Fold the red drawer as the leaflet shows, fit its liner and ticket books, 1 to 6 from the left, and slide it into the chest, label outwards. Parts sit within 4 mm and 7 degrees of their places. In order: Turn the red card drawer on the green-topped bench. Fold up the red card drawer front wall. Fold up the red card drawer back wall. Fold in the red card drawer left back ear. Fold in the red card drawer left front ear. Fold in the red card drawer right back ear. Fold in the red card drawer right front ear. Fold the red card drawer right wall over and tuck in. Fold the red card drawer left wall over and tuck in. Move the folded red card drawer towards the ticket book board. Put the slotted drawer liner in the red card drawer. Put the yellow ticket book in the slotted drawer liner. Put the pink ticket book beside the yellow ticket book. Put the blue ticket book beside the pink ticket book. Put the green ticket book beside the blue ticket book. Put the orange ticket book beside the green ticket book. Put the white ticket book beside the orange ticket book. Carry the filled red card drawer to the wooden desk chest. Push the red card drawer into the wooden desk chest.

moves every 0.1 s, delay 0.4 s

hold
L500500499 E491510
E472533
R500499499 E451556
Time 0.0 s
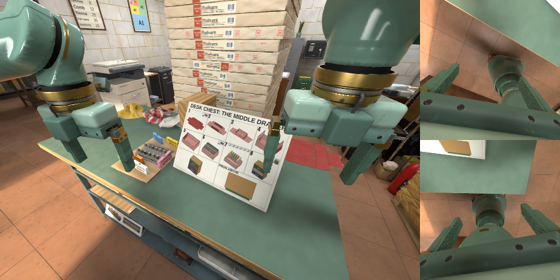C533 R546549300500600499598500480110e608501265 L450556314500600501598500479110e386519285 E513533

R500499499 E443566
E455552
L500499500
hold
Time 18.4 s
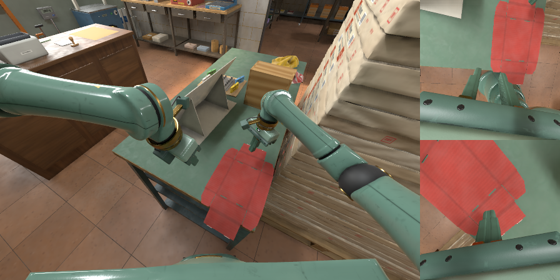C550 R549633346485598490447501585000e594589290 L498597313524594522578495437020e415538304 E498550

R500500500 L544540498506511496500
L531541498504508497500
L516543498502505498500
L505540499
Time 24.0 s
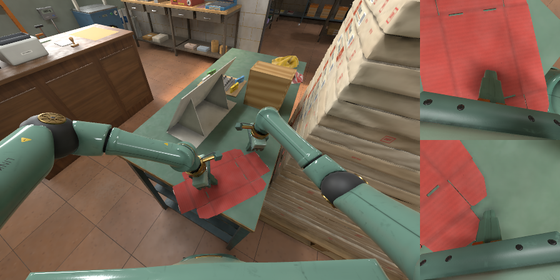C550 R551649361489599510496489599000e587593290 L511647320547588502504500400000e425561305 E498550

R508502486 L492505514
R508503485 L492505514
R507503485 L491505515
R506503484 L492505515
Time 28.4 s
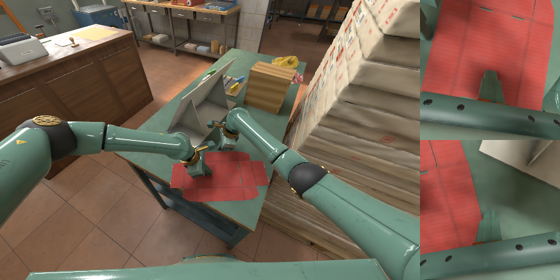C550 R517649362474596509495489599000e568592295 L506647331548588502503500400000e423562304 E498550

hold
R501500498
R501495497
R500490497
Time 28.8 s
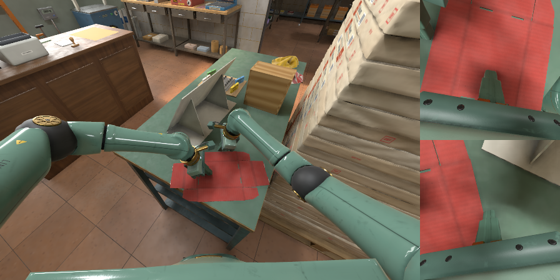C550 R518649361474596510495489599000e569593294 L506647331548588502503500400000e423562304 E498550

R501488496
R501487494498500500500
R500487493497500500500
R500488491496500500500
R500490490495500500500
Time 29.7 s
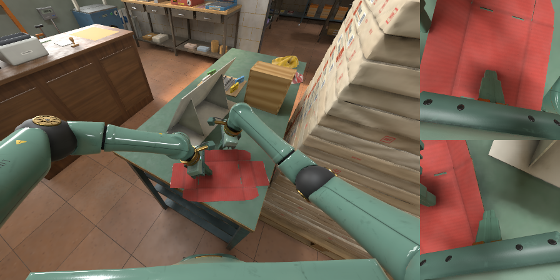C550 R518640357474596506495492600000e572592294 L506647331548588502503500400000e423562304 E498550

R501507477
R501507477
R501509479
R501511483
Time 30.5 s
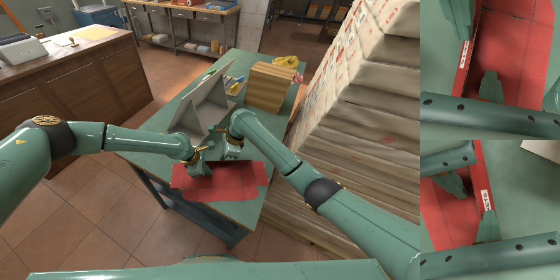C550 R518641341474597499495499600000e578599286 L506647331548588502503500400000e423562304 E498550

hold
hold
hold
hold
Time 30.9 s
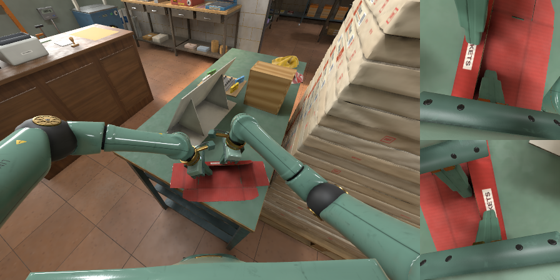C550 R519642339474597499495499600000e579599286 L506647331548588502503500400000e423562304 E498550

hold
R501490488
R501481476
R502487464498500500500
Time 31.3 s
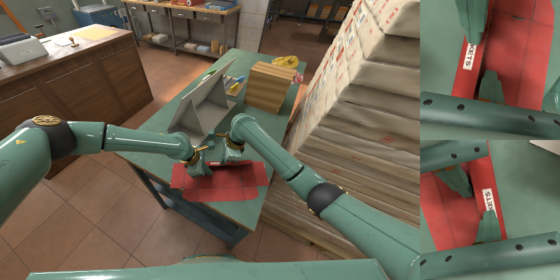C550 R519642339474597499495499600000e579599286 L506647331548588502503500400000e423562304 E498550

R502496458496500500500e516507484
R502500455496500500500e515508481
R502502454496500499500e515507481
R502506454495500499500e514507481
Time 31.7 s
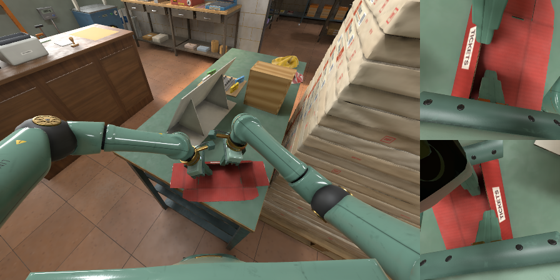C550 R519637332474597499495499600000e584600283 L506647331548588502503500400000e423562304 E498550

R501511456494500500500e512508479
R501522467495500500500e506510476
R501529480e501511476
R501525491e498508484
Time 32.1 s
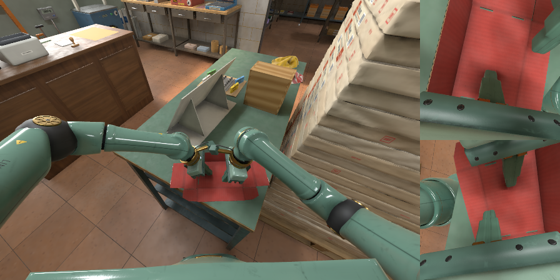C550 R520637311475597495495504600000e591604274 L506647331548588502503500400000e423562304 E498550

R501516500499499500500e497504492
R500508505
R500504508
R500505509
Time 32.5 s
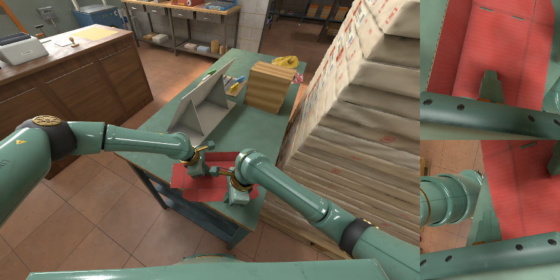C550 R520646299475596490495510599000e592608265 L506647331548588502503500400000e423562304 E498550

hold
hold
R500503508
R500502508
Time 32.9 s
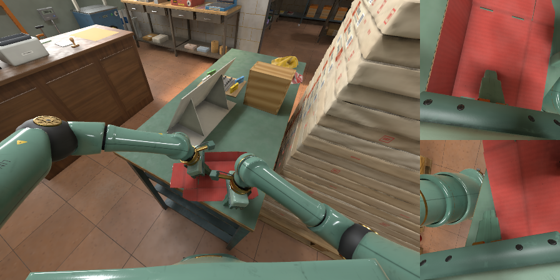C550 R520648299475596488494511599000e591608266 L506647331548588502504501400000e423562305 E498550

R500501507
hold
R500498506
R499495506
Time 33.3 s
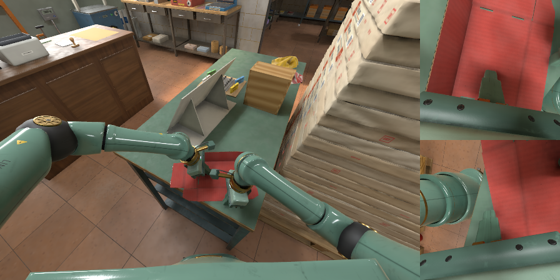C550 R520648300475596487494512599000e591608266 L506647331548588502504501400000e423562304 E498550

R499490506
R499487506
R499486509502501500500
R498485510503501501500 L500509498
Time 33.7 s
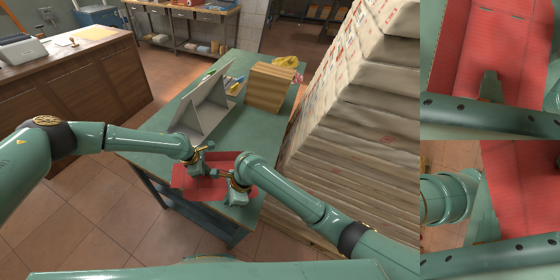C550 R521648300476596488494511599000e592608266 L506647331548588502504501400000e423562304 E498550

R498486512504500501500
R498488514505500501500
R499491515507500501500
R499494517507500501500
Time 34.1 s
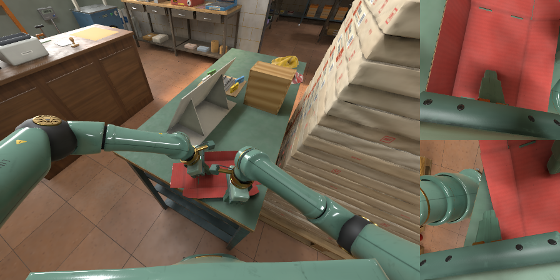C550 R521642302475596489495510599000e592606270 L506647331548588503504501400000e423562304 E498550

R498499521505500500500e493502503 L500509498
R498504524e490502505
R499505525e491500507
R500505524
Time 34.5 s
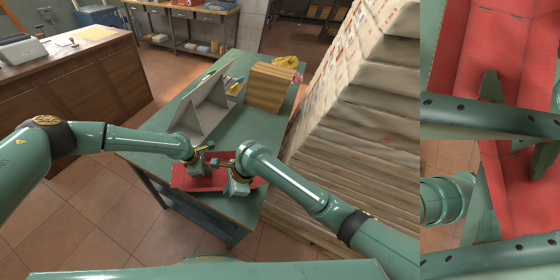C550 R520638307475597497495502600000e592604272 L506647332548588503504501400000e423562304 E498550

R500507522
R500509519
R500505512
hold
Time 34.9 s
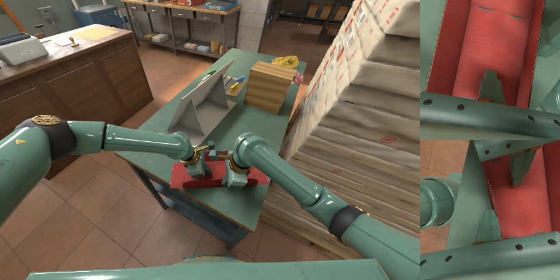C550 R520639317475597498495501600000e588604275 L506646331548588503504501400000e423561304 E498550

hold
hold
hold
hold
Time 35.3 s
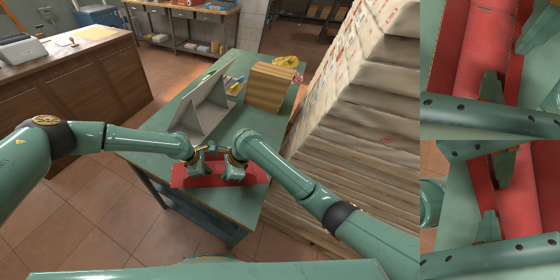C550 R519642321475597498495501600000e586604277 L506647331548588503504501400000e423562304 E498550

hold
hold
R506485495
R514471490
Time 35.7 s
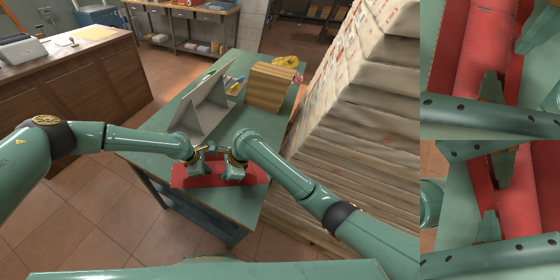C550 R519642321475597498495501600000e586604277 L506647331548588503504501400000e423561304 E498550

R528473488500500498500
R541482489500500496500e535487495
R549491490500500493500e537486490
R551498488500500491500e536485487
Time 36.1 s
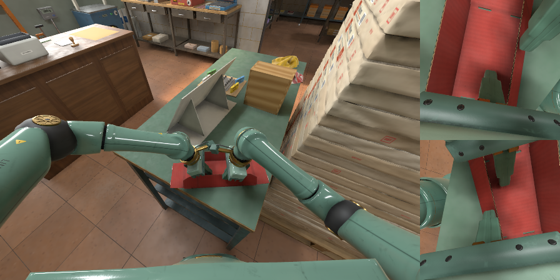C550 R522635319475597499495500600000e591602277 L506646331548588503504501400000e423561304 E498550

R539506477499500494500e531492478
R524515467499499497500e523501469
R512527475
R504535493
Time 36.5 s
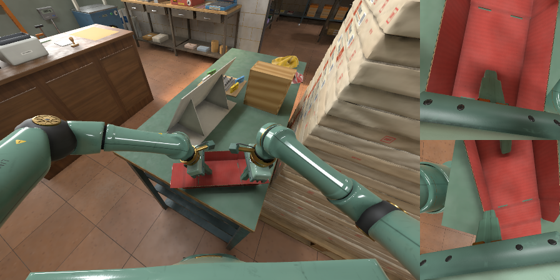C550 R542631315484599500496499600000e606596273 L506647331548588502504501400000e423562304 E498550

R502525519
R501510539
R493501542e478503524
R483499534
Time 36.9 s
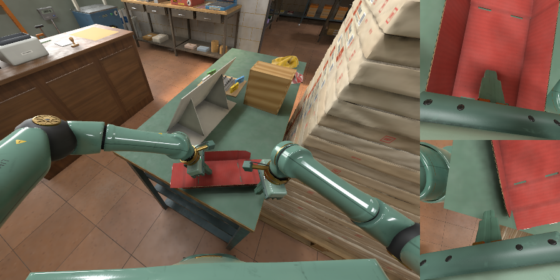C550 R549641306487599499495500600000e611599262 L506647331548588503504501400000e423561304 E498550

R474499522
R469499512
R470499501
R474499493
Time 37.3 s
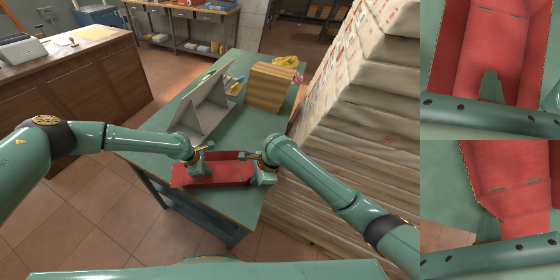C550 R545644321487599499495501600000e602601271 L506647331548588503504501400000e423562304 E498550

R482500490
R491499492
R502494505
R512486518e503493509
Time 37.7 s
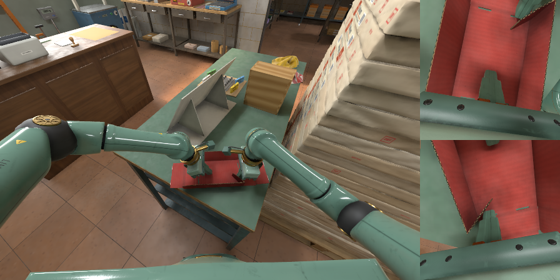C550 R533644322487599499495500600000e593602276 L506647331548588503504501400000e423562304 E498550

R515475519
R514468516
R514477526
R515490540
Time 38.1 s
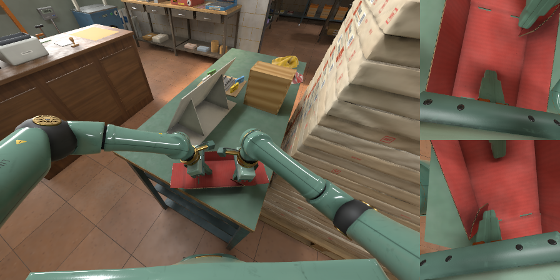C550 R533641324487599500495500600000e593601278 L506647331548588503504501400000e423562304 E498550

R515497547e486491519
R515499548e483491519
R514505546e481490518
R512513542
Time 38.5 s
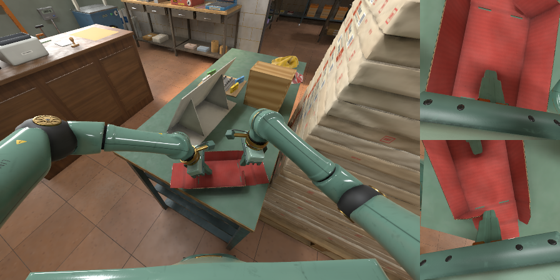C550 R539631336487599499495500600000e594594286 L506647331548588503504501400000e423562304 E498550

R508527527
R504536507
R505526482
R505512462
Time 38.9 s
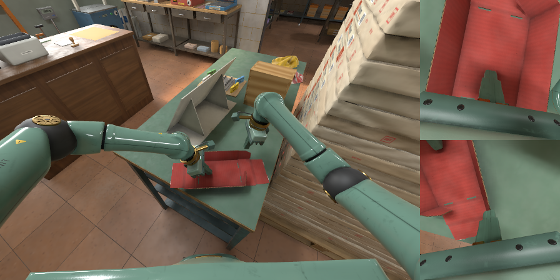C550 R545633356487599498495501600000e586589294 L506647331548588503504501400000e423562304 E498550

R497503458
R486502464
R476502475
R469502486
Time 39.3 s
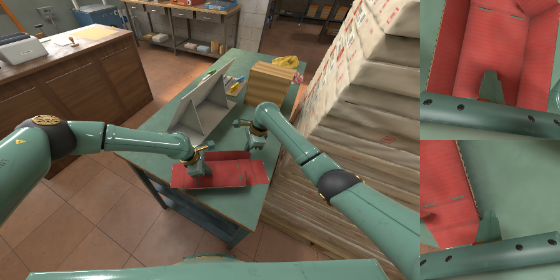C550 R547643350487599499495500600000e589595287 L506647331548588502504501400000e423561304 E498550

R469501496e478505505
R473500505
R481500509
R489500507500500502500
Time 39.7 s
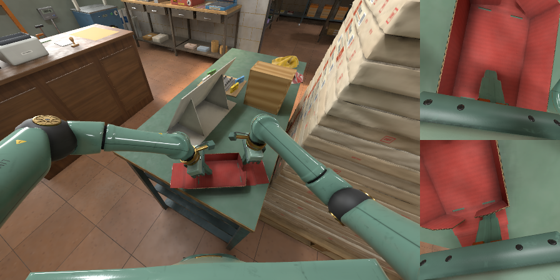C550 R538644338487599500495499600000e589599283 L506647331548588503504501400000e423562304 E498550

R490501494500500508500
R488503480500500513500
R491508476500500512500
R495514479499500508500
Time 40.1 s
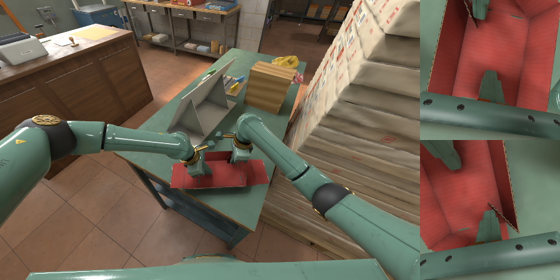C550 R529644341486599499495500600000e581599286 L506646331548588502504501400000e423561304 E498550

R497516487
R499514496
R500512498
hold
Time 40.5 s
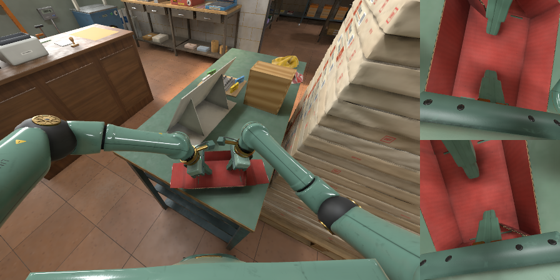C550 R525647332470596499495500600000e585604277 L506646331548588503504501400000e423561304 E498550

hold
hold
hold
L499490496498499502500
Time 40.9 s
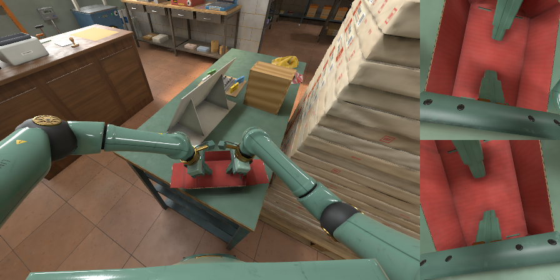C550 R525648331469595500495499600000e586605276 L506647332548588503504501400000e423562304 E498550

L496474494497497503500e495473505
L492472493497493505500
L488482488496489507500
L486489487495487508500
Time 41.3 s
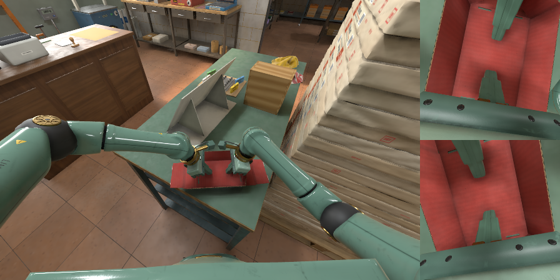C550 R525648331469595499495499600000e586605276 L506645330547588502504500400000e423560304 E498550

L485492486495487509500
L485492485495487509500
L485492486495487508500
R500512498 L485492486495487508500
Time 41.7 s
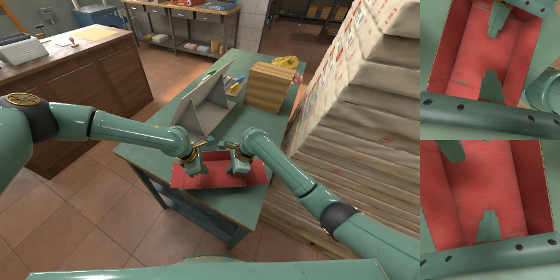C550 R525648331469595499495499600000e586605276 L501636326538592504520496402000e421548306 E498550

L485492485495487509500
L486492485495487509500
L486494483495487508500
L486502473495487505500
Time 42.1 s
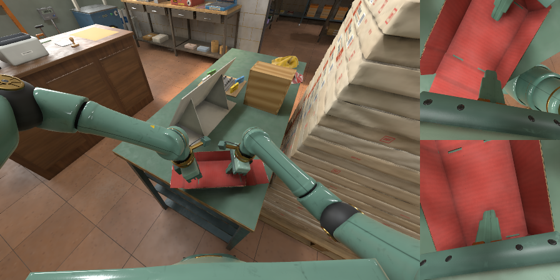C550 R525648331469595499495499600000e586605276 L494633319525597504539494408000e421540307 E498550

L488512465496486502500e491512498
L493526475497485501500e492530498
L497535494497485500500e498533499
L496526520498485500500
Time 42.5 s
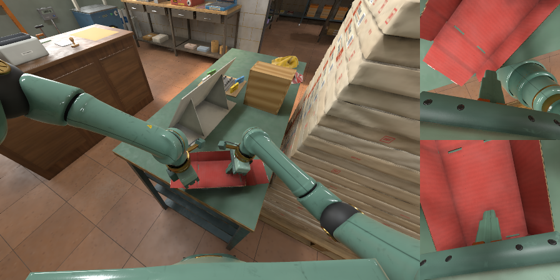C550 R525648331469595499495499600000e586605276 L488631309515599501558493419000e421535307 E498550

L494510540498485500500
L502502542498485500500
L514501536498485500500
L525500526498485500500
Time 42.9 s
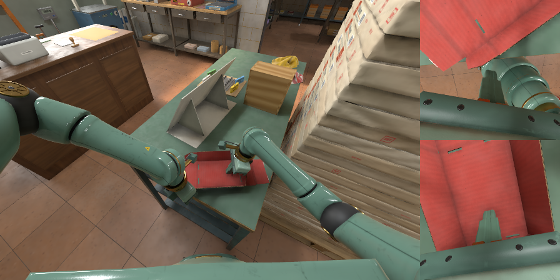C550 R525648331469595499495499600000e586605276 L485642306514599501575490434000e419545306 E498550

L530500516498485500500
L530500504498486499500
L527500496498486499500
L519500492498485500500
